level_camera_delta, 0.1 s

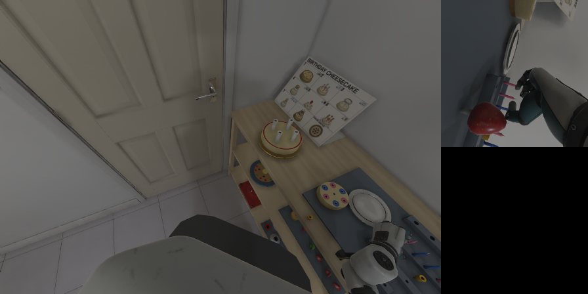R 599 632 68, 88 43 -21, 26 -4 97, 16, tips 17 25 106, 17 69 108, 6 43 74, -10 40 66, -21 39 60. Base. Camera 696, 0 80 60, 100 0 0

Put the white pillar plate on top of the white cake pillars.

R493502512512505512501t500500501i499501500m500500501r500500500l501500500 B500500500
